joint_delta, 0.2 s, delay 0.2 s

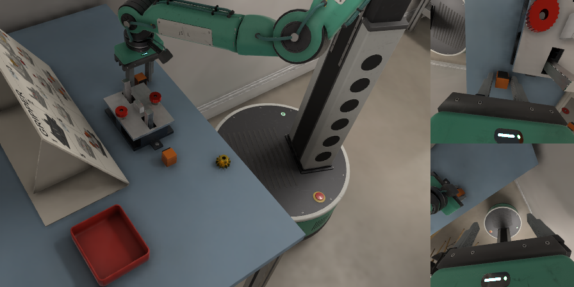R joints 19 7 -33 104 18 -115 38, 494 -81 217, 0 0 -100, 0 -100 0, 110. L joints 31 12 -53 65 31 -79 -29, 569 98 21, 0 1 -100, 93 37 0, 40. Torso joints 945. Base. Camera 692 951 889, -24 -57 -79, -96 24 12

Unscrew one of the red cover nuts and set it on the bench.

L503535511597515429512500 B500500500
